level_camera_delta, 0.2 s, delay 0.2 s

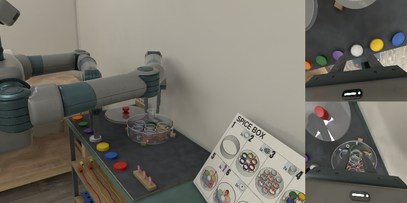R 9 541 1308, 0 100 -1, 99 0 -11, 46. L -252 599 1172, 0 100 0, 40 0 -92, 68. Base. Camera 646, 1 35 94, 100 -2 0

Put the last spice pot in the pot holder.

R501535504501500499490 L501500499 B500500500
